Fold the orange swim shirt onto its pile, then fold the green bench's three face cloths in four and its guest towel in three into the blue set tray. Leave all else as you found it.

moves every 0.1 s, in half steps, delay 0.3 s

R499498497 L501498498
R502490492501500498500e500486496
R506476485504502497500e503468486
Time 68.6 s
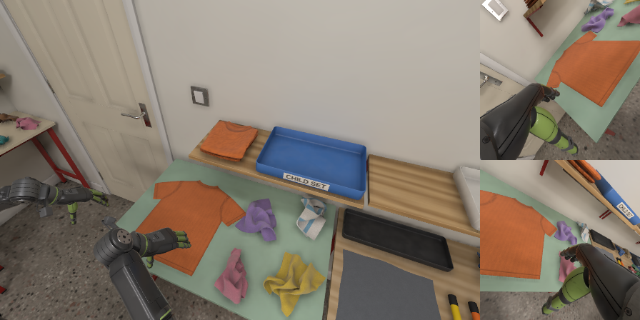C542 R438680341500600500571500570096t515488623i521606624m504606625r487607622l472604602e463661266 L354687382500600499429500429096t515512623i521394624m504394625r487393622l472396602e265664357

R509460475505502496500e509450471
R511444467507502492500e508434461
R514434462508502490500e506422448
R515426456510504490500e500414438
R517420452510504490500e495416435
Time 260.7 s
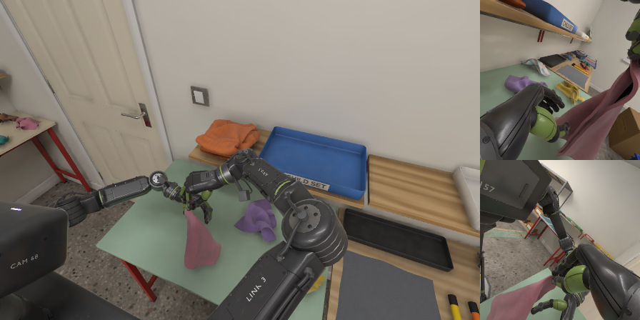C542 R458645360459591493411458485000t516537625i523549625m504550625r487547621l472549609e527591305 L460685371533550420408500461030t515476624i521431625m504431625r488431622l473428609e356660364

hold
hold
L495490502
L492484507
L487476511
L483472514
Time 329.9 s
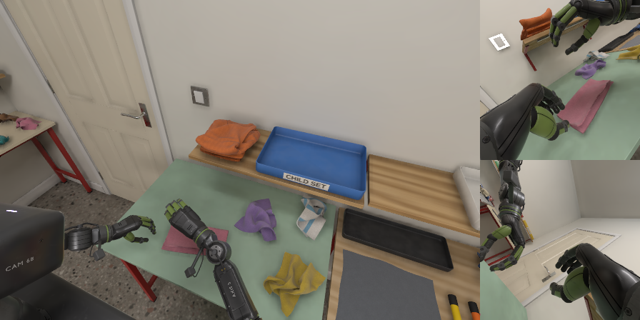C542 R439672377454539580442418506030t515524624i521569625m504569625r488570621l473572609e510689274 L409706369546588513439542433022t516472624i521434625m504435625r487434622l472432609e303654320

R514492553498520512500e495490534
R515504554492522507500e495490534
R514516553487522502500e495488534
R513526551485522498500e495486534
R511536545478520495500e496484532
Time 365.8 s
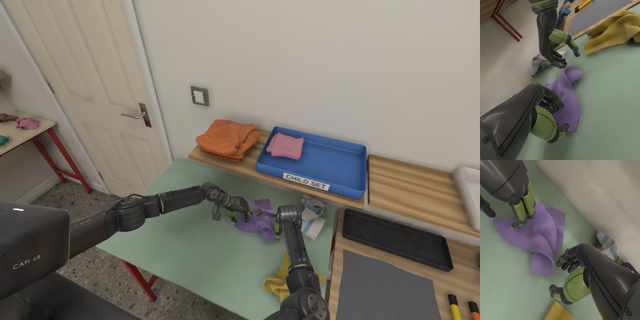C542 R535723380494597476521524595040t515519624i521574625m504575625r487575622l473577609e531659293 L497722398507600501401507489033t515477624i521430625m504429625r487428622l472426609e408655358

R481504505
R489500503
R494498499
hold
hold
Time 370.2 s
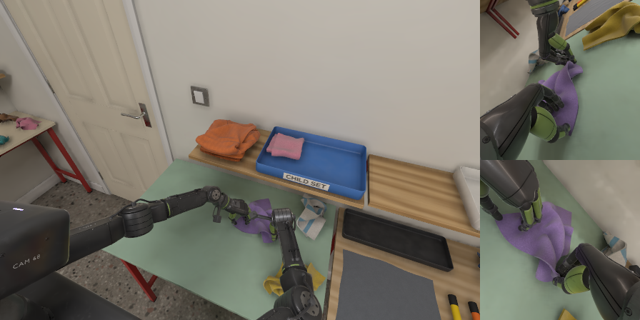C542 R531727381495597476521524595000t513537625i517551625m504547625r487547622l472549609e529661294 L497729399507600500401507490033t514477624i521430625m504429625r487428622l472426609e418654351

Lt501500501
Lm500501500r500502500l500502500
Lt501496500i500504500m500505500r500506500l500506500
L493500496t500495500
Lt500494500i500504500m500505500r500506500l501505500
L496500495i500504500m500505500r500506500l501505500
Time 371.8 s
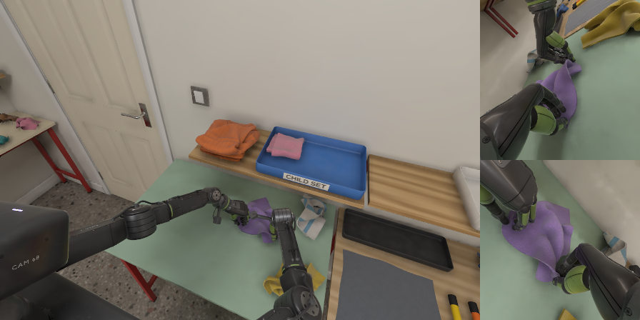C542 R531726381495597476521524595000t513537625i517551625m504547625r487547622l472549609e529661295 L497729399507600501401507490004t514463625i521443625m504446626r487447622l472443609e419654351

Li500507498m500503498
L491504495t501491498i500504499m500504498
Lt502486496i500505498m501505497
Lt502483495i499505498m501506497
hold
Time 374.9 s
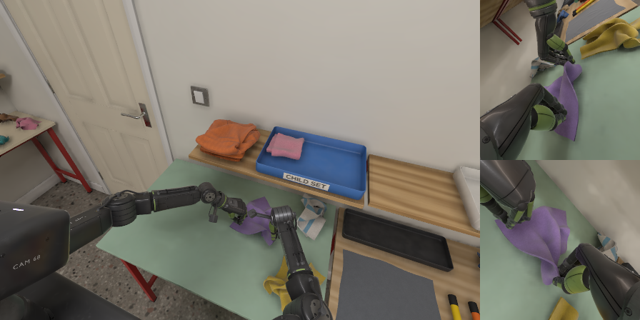C542 R530718377495597476521524595000t513537625i517551625m504547625r487547622l472549609e534659290 L495719394507600501401507490000t514456624i521449626m504450625r487449622l472447609e400654362

R491496500 L491496500t502487495i499508497 B501497500
R488498500 L488498500t502489496i499507497 B501495500
R488498500 L487498499t502488495i498508497 B501494500
R486498501 L484498500 B501493500
R481496501 L481496501 B502492500
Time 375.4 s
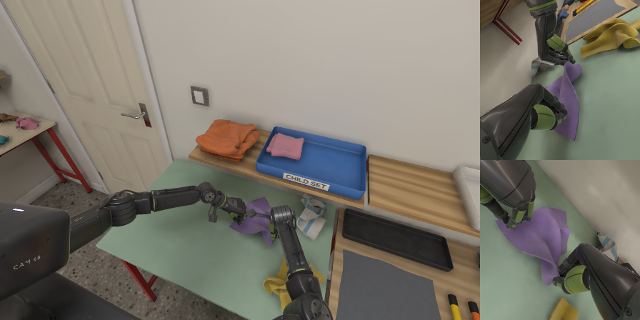C542 R529718378495597476521524595000t513537625i517551625m504547625r487547622l472549609e535659290 L494719394507600501401507490000t514455624i522448626m504450625r487449622l472447609e400654363

R478498502 L477498501t503487495i499509496 B502491501
R476498502 L476498502 B502490501
R473498503 L473498503i500509496 B502489500
R471496502 L473496503t503485494i500510496m501504498 B503487500
R471496502 L470496504t503484494i499511496 B503486501
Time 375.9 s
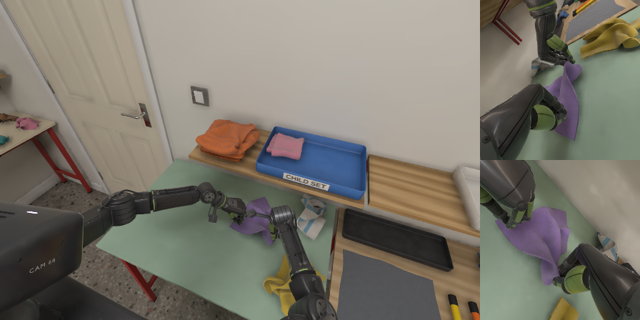C542 R529718378495597476520524595000t513537625i517551625m504547625r487547622l472549609e538660290 L494719394507600501401507490000t514455624i521448626m504450625r487449622l472447609e399655363

R471498502 L471496502 B503486501
R469498503 L469498503t503486494i498510496 B503486500
R465496506 L464498503t502489495i499509496m500504498 B503485500
R465496506 L464498503i499509496 B503484501
R466496504500502500500e489498515 L466498504t503485494i499510496 B503484501
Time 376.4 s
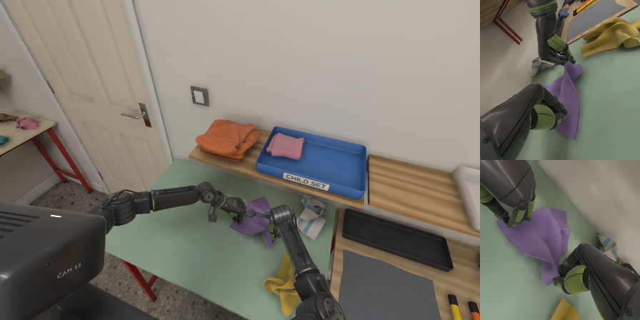C542 R529718378495597476520524595000t513537625i517551625m504547625r487547622l472549609e543661291 L494719394507600501401507490000t514455624i521448626m505449625r487449622l472447609e398655364

R466498504 L466498504t503482493i499511496m500505498 B503483500
R466498504 L464498503 B503483500
R466498504 L464498503t503487495i499510497m500504498 B504483501
R464498503 L465496506t502492497i499507497m500503498 B504484501
R466498504 L465498506500502500500t502495498i499506498m500502499 B503484500
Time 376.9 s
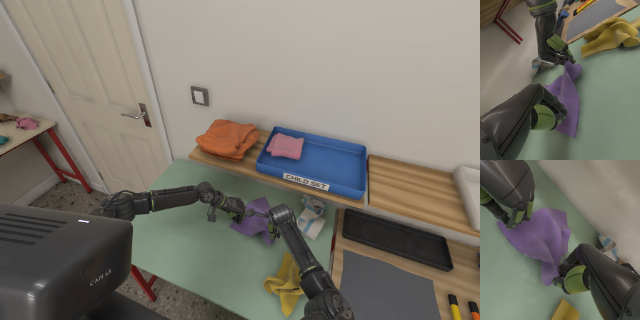C542 R529718378495597476521524595000t513537625i517551625m504547625r487547622l472549609e549662293 L493719394507600501401507490000t514454624i522448626m504449626r487449622l472447609e398656363

R466498504 L467498502t502497499i499504498 B503484500
R466496504 L467498502t502498499i499501499m501501499e477494503 B503485501
R469498503 L470498504t502496499 B503485501
R470498504 L470498504t502493498i500503499 B503486500
R473498503 L471496502t503487496i500505498m500503499 B503487500
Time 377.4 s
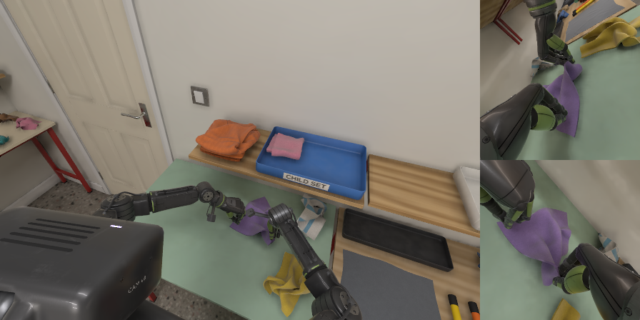C542 R528718378495597476521524595000t513537625i517551625m504547625r487547622l472549609e554663295 L493719394507600501401507490000t513458624i521451625m504450625r487449622l472447609e399655362

R476498502 L474496502t503488496m500502499 B502488500
R476496502 L476498502t502495498i499501499m500501499 B502488501
R477496501 L479498500t502497499i499500500m500501500 B502489501
R481498501 L481498501t502495499i499501500 B502491500
R484498500 L483498502t503488496i499504498m500503499 B502492500
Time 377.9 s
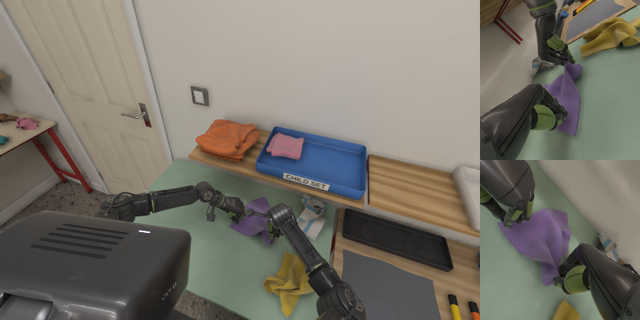C542 R528718378495597476520524595000t513537625i517551625m504547625r487547622l472549609e557664296 L492719394507600501401507490000t513457624i521451625m504450625r487449622l472447609e400655360

R486498501 L486498501t503490497i500504498m500502499 B502493500
R488498500 L488498500t502492497 B501495500
R491498500 L491498500t503489496i499507497m501503498 B501496500
L492496498t503487495i499508497
R497498498 Lt503486495i499509497m500504498 B500498500
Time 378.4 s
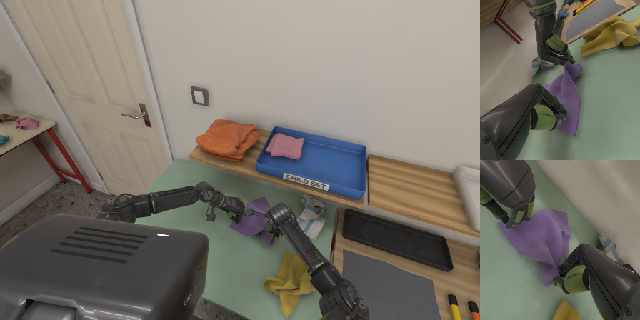C542 R528718379495597476521524595000t513537625i517551625m504547625r487547622l472549609e559664297 L493719395507600501401507490000t514456624i522449626m504450626r487449622l472447609e401655359

Lt503485494i499510496
R499498497 Lt503488495i499509497m500504498
Lt503491496i499507497m501503498
Lt503491497
Lt503490496
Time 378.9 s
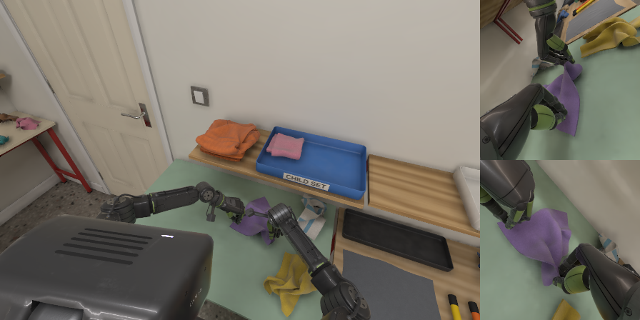C542 R528718378495597476521524595000t513537625i517551625m504547625r487547622l472549609e560665298 L493719394507600501401507490000t514455624i522449626m504449625r487449622l472447609e401655358

Lt503484494i498510496m500505498
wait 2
Lt503490496i499508497m501504498
Lt503492497i499507497
Lt503491497
Lt503489496i499508497
Lt503487495i499509497
hold
Lt503489496i500508497
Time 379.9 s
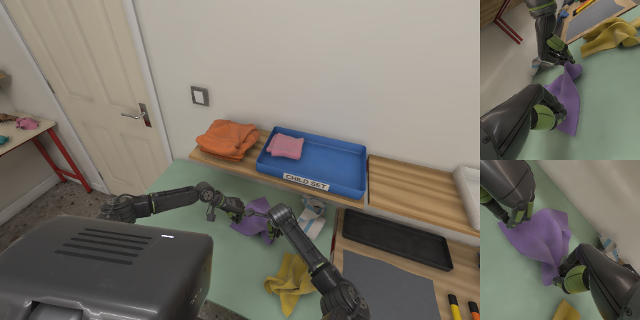C542 R528718378495597476520524595000t513537625i517551625m504547625r487547622l472549609e560665297 L492719394507600501401507490000t513455624i521448626m504449626r487449622l472447609e401655358

Lt503491496
hold
Lt503489496i499508497
Lt503485494i498509496m500505497
hold
Lt503487495m500505498
Lt504485494i499510496m501505498
hold
Lt504487495
Li500510496
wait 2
Lm500505498
hold
Li498509497
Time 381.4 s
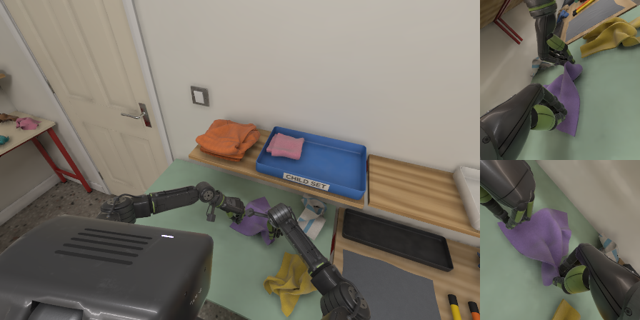C542 R528718378495597476520524595000t513537625i517551625m504547625r487547622l472549609e560665297 L492719394507600501401507490000t513454623i522449626m503449626r487449622l472447609e401655358

Lt503490496i498508497m501504498
Lt503491497i499507497m501503498
Lt503492497
Lt503489496i499508497
Lt503487495i499509497m500505498
Lt503486494i499510496
Lt503490496i499509497m501504498
Lt503492497i498507497m501503498
Li498507497
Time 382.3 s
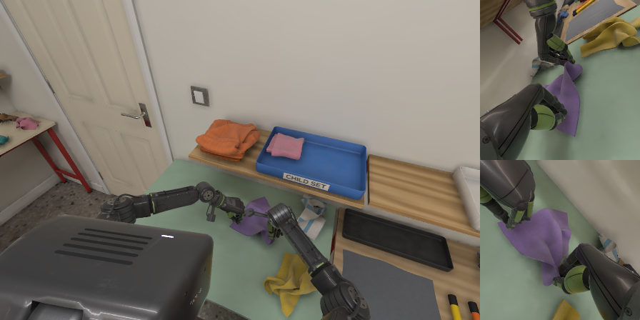C542 R528718378495597476520524595000t513537625i517551625m504547625r487547622l472549609e560665298 L492719394507600501401507490000t514454623i522448626m504449626r487449622l472447609e401655358

L501498498500508500500t502498499i499500499m500498499r500495500l499495501
L503500499501516503500t502513501i500490501m500485502r500490500l499486501
L503504499500524504500t502521501i501483500m500483501r500479501l500483500
L503504502500530504500t502520501i500485500m500483499r501485500
L504504500500532504500t500515500i500488499l501492499
L504504500502532505500m500495499r500495499l501494500
L503510499502534505500
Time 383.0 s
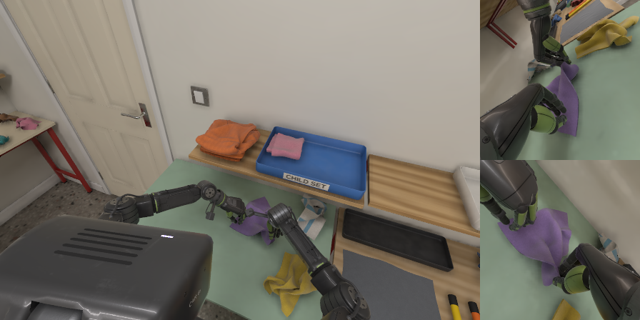C542 R528718378495597476521524595000t513537625i517551625m504547625r487547622l472549609e560665298 L493720395505600499400505507024t515471624i522433626m504432626r487431623l472431610e406656359

L503514499503534504500
L501516498501528503500
L499516497501520503500
L499510497501512503500
hold
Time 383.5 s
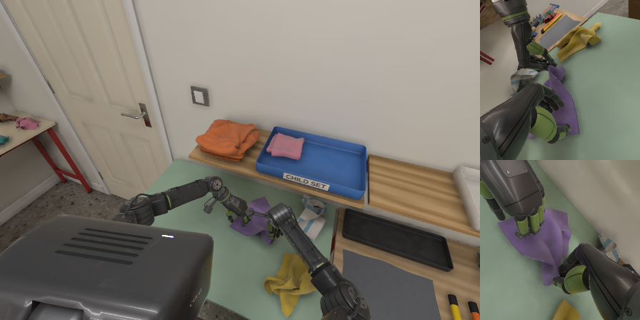C542 R528718378495597476520524595000t513537625i517551625m504547625r487547622l472549609e560665297 L494723395501600500406501534037t515479624i521427625m504427625r487426622l473425610e418656359

L499498497
hold
hold
hold
L501498498
hold
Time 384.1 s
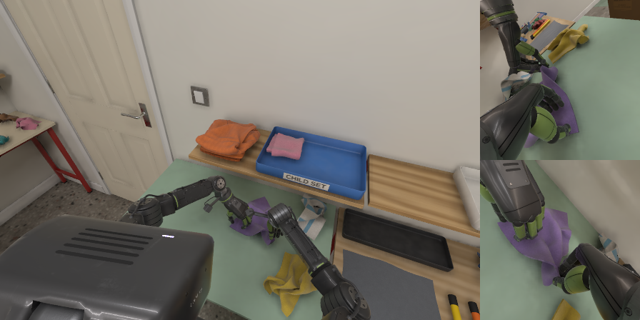C542 R528718378495597476520524595000t513537625i517551625m504547625r487547622l472549609e560665297 L494725395500600500409500541037t515479624i521427625m504427625r487426622l473425610e421656358

L501498498
hold
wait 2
L499506497
L497514496
L498520495
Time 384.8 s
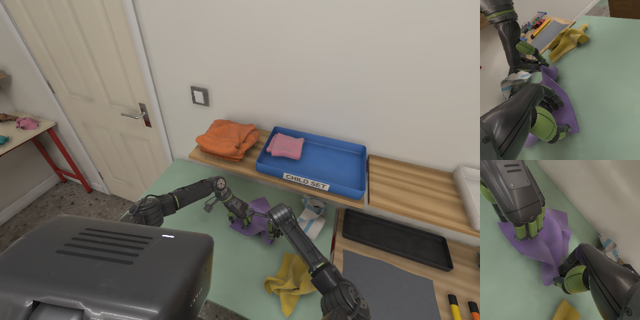C542 R528718378495597476520524595000t513537625i517551625m504547625r487547622l472549609e560665297 L494725396500600500409500541037t515479624i521427625m504427625r487426622l473425610e422656358

L497520496
L497514496
L497510496
L497508496
L497506498m500498501
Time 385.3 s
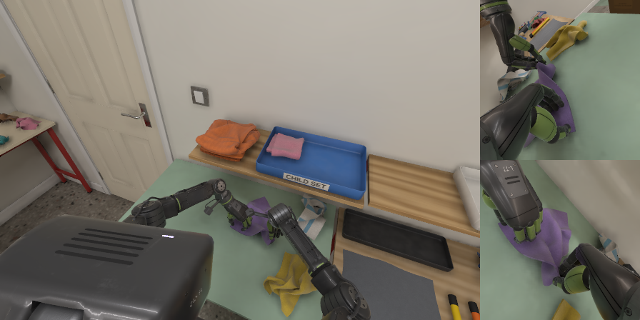C542 R528718378495597476521524595000t513537625i517551625m504547625r487547622l472549609e560665297 L494729395501600500409500541037t515479624i521428625m504428625r487426622l473425610e424658357

L497504498i500498500
Li499498501
hold
Lm500497502
hold
Li500498500
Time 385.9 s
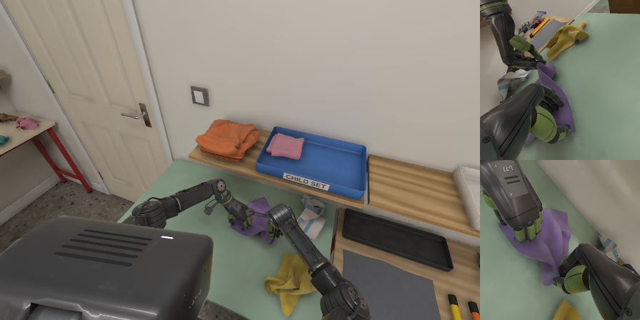C542 R528718378495597476520524595000t513537625i517551625m504547625r487547622l472549609e559665298 L494729395500600500409500541037t515479624i521428626m504428625r487426622l473425610e424658357

Lt500495501i500505500m500504501r500505500l500504500
L497504496t500495500m500505500
L498504495t500495500i500506500m500506500r500505500
L497506496t500494500i500506500m500506500r500505500l500505500
L497504496t500495500i500506500m500505500r500505500
L497504496t500495500i500506500m500505500r500505500l500505500
L497504496t500495500i500507500m500505500r500505500l500505500
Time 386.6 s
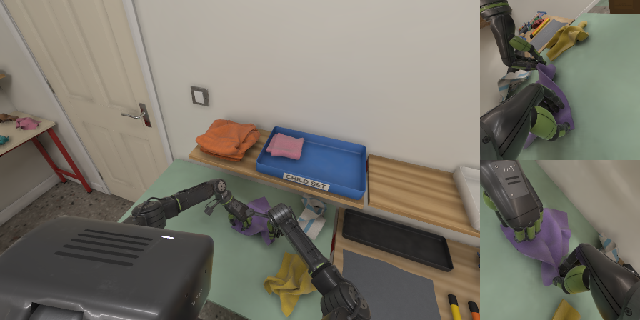C542 R528718378495597476521524595000t513537625i517551625m504547625r487547622l472549609e560665298 L495729395501600500409501541024t515473625i521434626m504435625r487433622l473431610e424658357

L499504497t500495500i500507500m500505500r500505500l500506500
L497504496t500494500i500507500m500505500r500505500l500506500
L497504496t500494499i500508499m500505500r500505500l500506500
Lt500494499i500508499m500505500r500505500l500506500
Lt500494500i500508499m500505500r500505500l500506500
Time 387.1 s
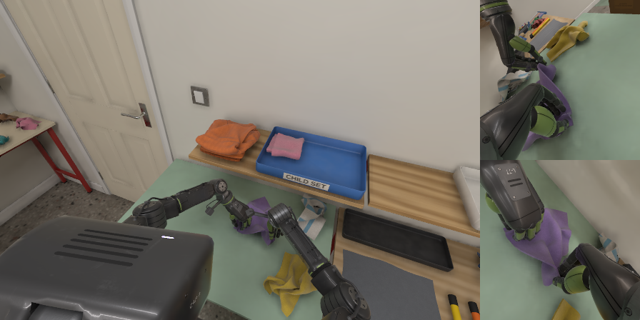C542 R528718378495597476520524595000t513537625i517551625m504547625r487547622l472549609e560665298 L495729395500600500409500541010t515467625i521442626m504442625r487441622l472439610e425658357

Li500503499m500505500r500505500l500506500
Lt500498500m500506500r500505500l500506500
Lm500506499r500506500l500505499
Lt501491498i500505499m500502499
Lt501486496i500507498m500502498
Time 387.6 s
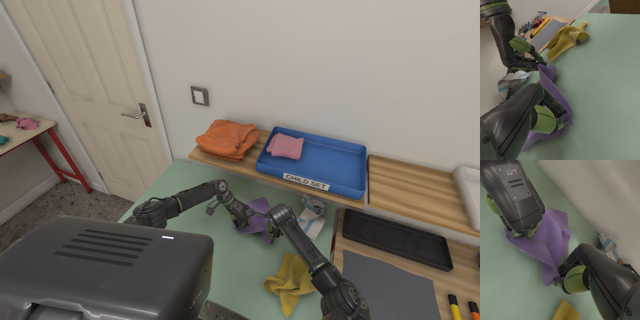C542 R528718378495597476520524595000t513537625i517551625m504547625r487547622l472549609e560665298 L496729395500600500409500541003t514466626i521448626m504448626r487449622l472449610e425658357

Lt502482495i500509497m500502498
hold
L496504495t502482494i498511496
R497496494503498499500 L490498492500496500500t502476491i498514495m501505498
R492494489505496498500 L486490488498492499500t503475490i498515494m501505497
R491494483507496499500 L479480484499490497500
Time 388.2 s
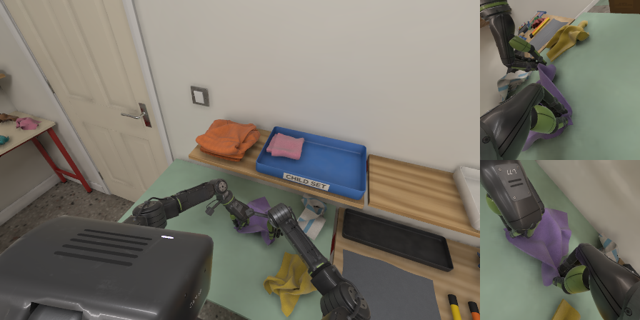C542 R528718378495597476520524595000t513537625i517551625m504547625r487547622l472549609e559665298 L495729395500600500409500541000t514464625i522448626m504449625r487453622l472451609e425658357

R489490478509494500500 L477470480499488497500t503475490m500506497
R489488475511494501500 L474468476497486496500
R487486474510494503500 L473470474498486495500
R490484474509494505500 L472472475498488495500
R489486475509494505500 L477472476498488495500
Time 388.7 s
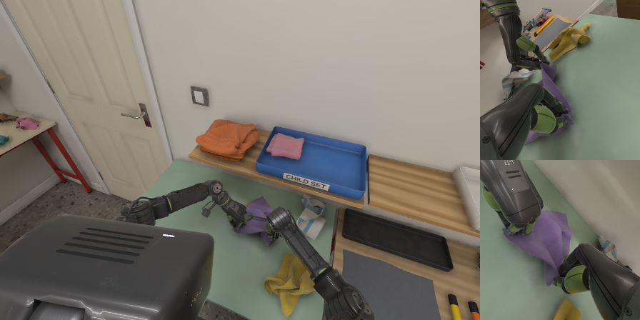C542 R526717375496598482517518597000t513537625i517551625m504547625r487547622l472549609e563666293 L491725392502600499406502533000t514462625i524449626m504449625r487453622l472451609e410658358

R491488479507496504500 L481476480497490496500
R493490484503498502500 L484482484499492497500
R496494491502498501500 L491490491
hold
hold
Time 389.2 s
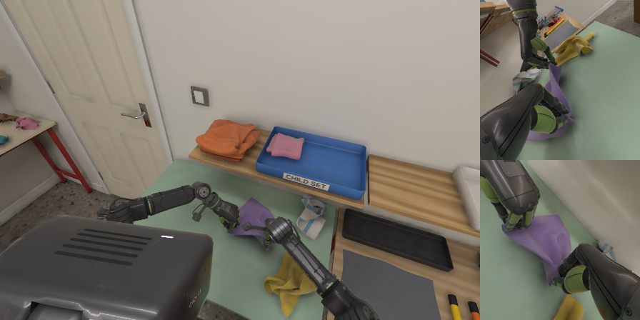C542 R523713370494599490512511599000t514537625i517551625m504547625r487547622l472549609e567668287 L485718386506600498403506522000t514462625i524450626m503449625r487453622l472451609e396657356

hold
hold
hold
R502498497
hold
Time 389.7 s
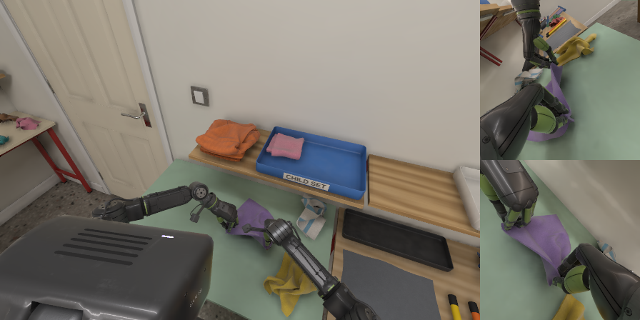C542 R522713369494599490511511599000t514537625i517551625m504547625r487547622l472549609e567668287 L484718385507600499403507521000t514462625i524450626m503449625r487453622l472451609e395657356

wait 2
R497490494502498501500 L497488494500498500500
R492482489506498501500 L491478488499496497500
R489472482508496502500 L484468484499496497500
R488466477510494503500 L481460480499494497500e464478498
R485460473510492503500 L479452477500492496500
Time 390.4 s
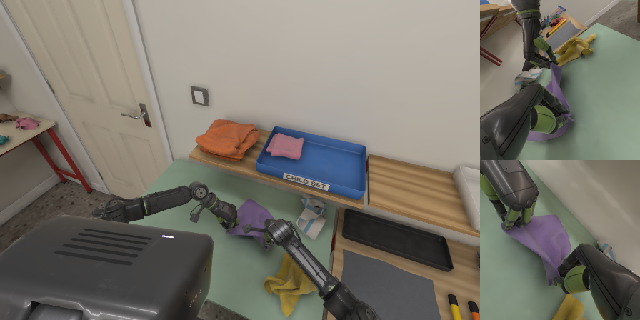C542 R522712368493599492510509599000t514537625i517551625m504547625r487547622l472549609e568668285 L484715384507600498402508520000t514462625i524450626m503449625r487453622l472451609e393656356

R483456472511492504500 L478448474500492496500
R482454471512492502500 L476446473498492495500
R482454471512494502500 L478446474498492495500t504476491
R484452475510494503500e517486491 L479446477498494495500
R486448481509494505500 L480442482500496496500
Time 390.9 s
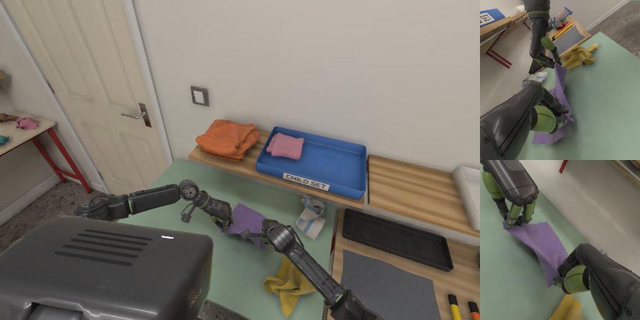C542 R517701362491600501503499600000t514537625i517551625m504547625r487547622l472549609e572667281 L478703378511599499402512513000t513462625i524450626m503448626r487453622l472451609e381650354

R485444485507496504500 L482440488499496497500
R487444486507496504500 L484440489498496499500t504476491
R489442487506496506500 L485440489498496499500
R489442487506496506500 L485438489501496498500
R486440488507496504500 L484438489501496498500
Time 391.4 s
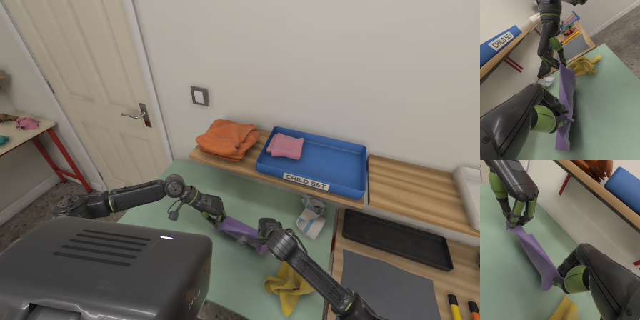C542 R513687358488599509499490600000t514537625i517551625m504547625r487547622l472549609e575664280 L472688374515599499401515508000t513462625i524450626m503448626r487453622l472451609e372644351

R486442488507496504500 L484440489
R489448487505498503500 L485446489498498499500e486474497
R491454488505498503500 L489450491499496497500
R491462491 L490462492
R495472493503498504500 L492472493
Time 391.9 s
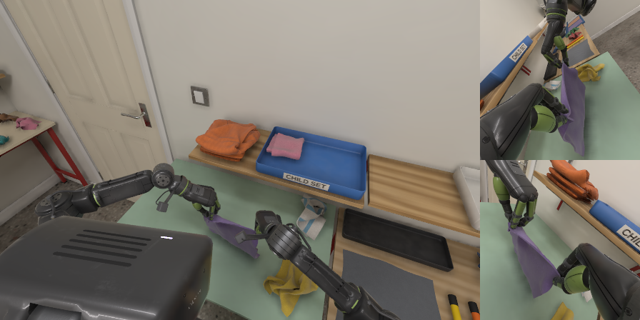C542 R509672355484598515496484599000t514537625i517551626m504547625r487547622l472549609e576660283 L468672372516599499402517505000t513461625i524449626m503448626r487453622l472451609e367637350

R498486495 L496484495
L499492497
hold
R501498498
hold
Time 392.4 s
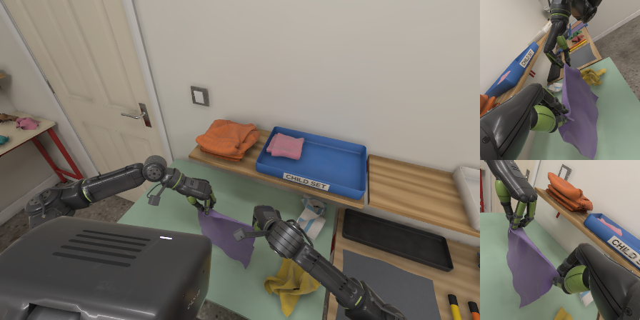C542 R508667354481597516495483598000t514537625i517551626m504547625r487547622l472549609e576658284 L467666371517598499402517504000t513461625i524449626m503448626r487453622l472451609e365635349

hold
hold
hold
hold
hold
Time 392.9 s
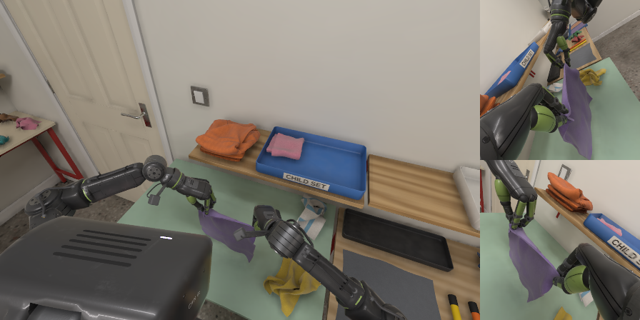C542 R508667354481597516495483598000t514537625i517551626m504547625r487547622l472549609e576658284 L467666371517598499402517504000t513461625i524449626m503448626r487453622l472451609e365635349

hold
hold
hold
hold
hold
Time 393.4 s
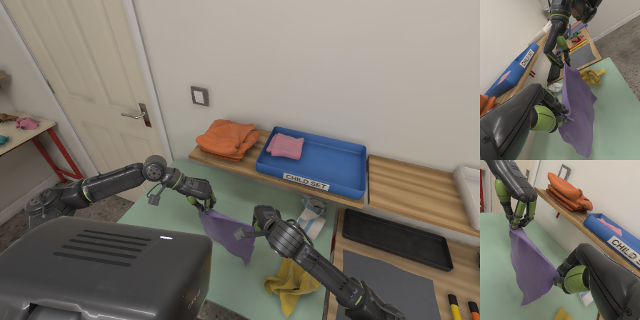C542 R508667354481597516495483598000t514537625i517551626m504547625r487547622l472549609e576658284 L467666371517598499402517504000t513461625i524449626m503448626r487453622l472451609e365635349

hold
hold
hold
hold
hold
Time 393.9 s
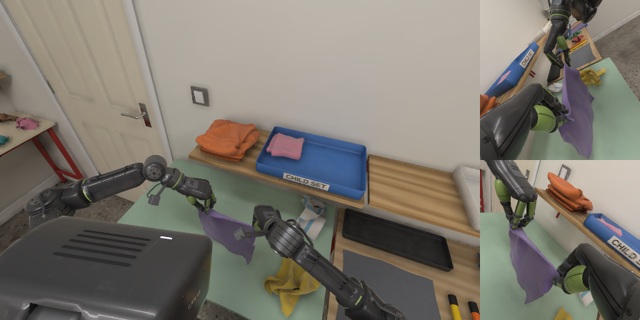C542 R508667354481597516495483598000t514537625i517551626m504547625r487547622l472549609e576658284 L467666371517598499402517504000t513461625i524449626m503448626r487453622l472451609e365635349

hold
hold
hold
hold
hold
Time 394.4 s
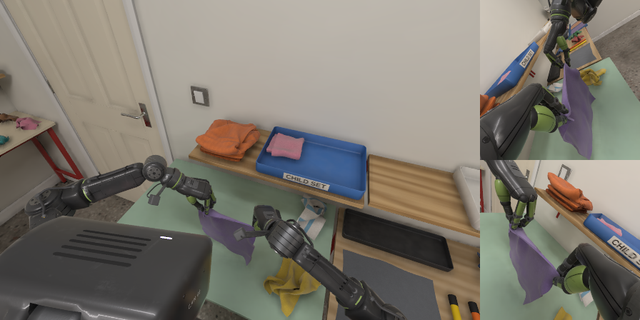C542 R508667354481597516495483598000t514537625i517551626m504547625r487547622l472549609e576658284 L467666371517598499402517504000t513461625i524449626m503448626r487453622l472451609e365635349

hold
hold
hold
hold
hold
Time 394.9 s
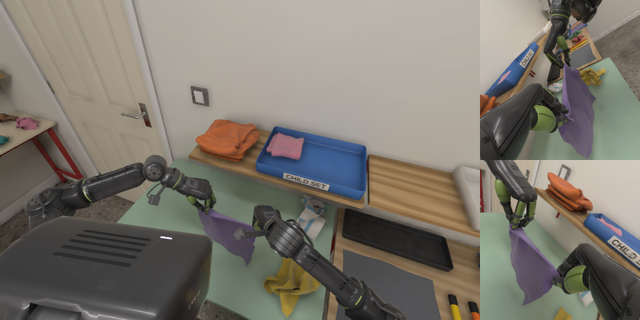C542 R508667354481597516495483598000t514537625i517551626m504547625r487547622l472549609e576658284 L467666371517598499402517504000t513461625i524449626m503448626r487453622l472451609e365635349

hold
hold
hold
hold
hold
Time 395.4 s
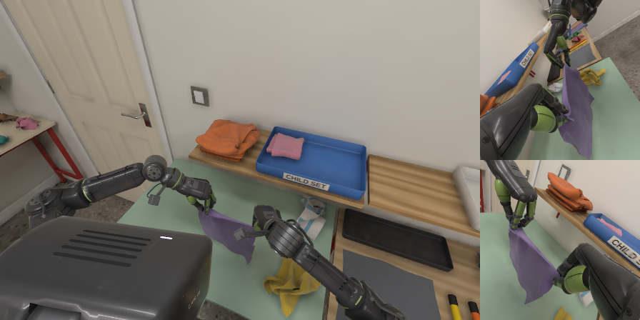C542 R508667354481597516495483598000t514537625i517551626m504547625r487547622l472549609e576658284 L467666371517598499402517504000t513461625i524449626m503448626r487453622l472451609e365635349

hold
hold
hold
R500504496501500498500 L500506496
R500514496 L500516496
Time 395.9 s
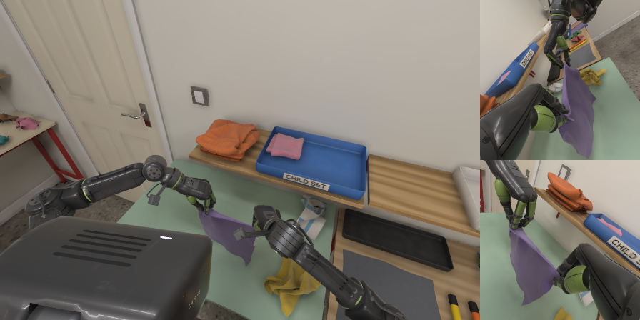C542 R508667354481597516495483598000t514537625i517551626m504547625r487547622l472549609e576658284 L467666371517598499402517504000t513461625i524449626m503448626r487453622l472451609e365635349

R502524501 L502526501
R505530507498500499500 L504532509501498498500
R511534518497500501500e500506491 L508536518
R513538526497500501500e499506493 L510538526499500497500
R513538530 L513538530500500496500
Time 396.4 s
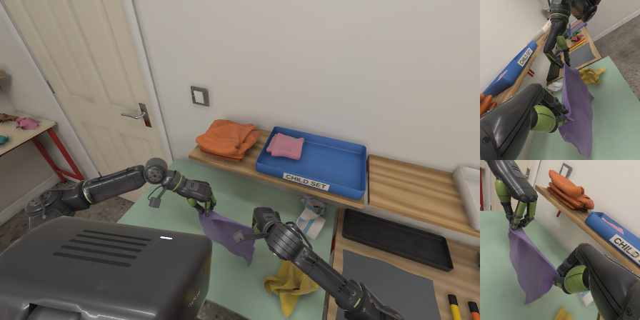C542 R508671355482597516495483598000t514537625i517551626m504547625r487547622l472549609e576660283 L467671371517598499402517504000t513461625i524449626m503448626r487453622l472451609e365637348

R513538530498500499500 L513538530502498497500
R513536530498500499500 L511536529502498497500
R513536530 L511536529500498496500
R513536530499500502500 L513536530500496496500
R513536530497500501500 L513536530
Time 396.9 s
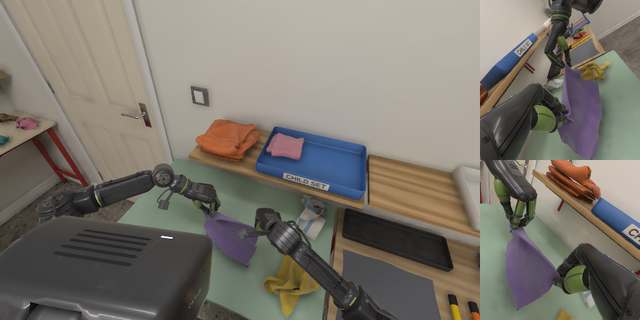C542 R512682363483598513495486599000t514537625i517551626m504547625r487547622l472549609e574662282 L470683380521598499402521503000t513461625i524449626m503448626r487453622l472451609e370642350

R513536530 L513536530501498498500
R515536531 L513536530502498497500
R515536531498500499500 L511536529
R513536530 L513536530e531516510
R513534530 L513536530e534514512
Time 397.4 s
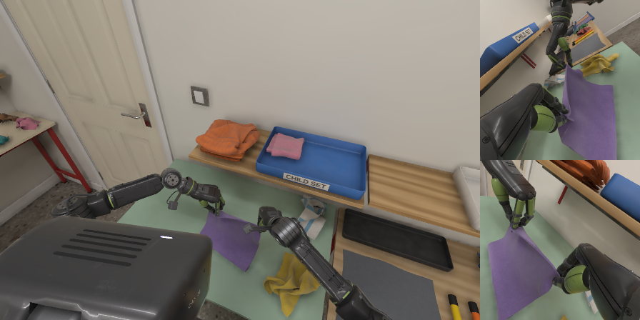C542 R515693372483598512495487599000t514537625i517551625m504547625r487547622l472549609e572665283 L474693389524597500403524501000t513461625i524449626m503448626r487453622l472451609e376649352

R513536530499502502500 L512534532
R515536531497502501500 L513536530
R515534531 L513536530
R512530527 L512532527500500500500
R511528525500500500500 L510526524
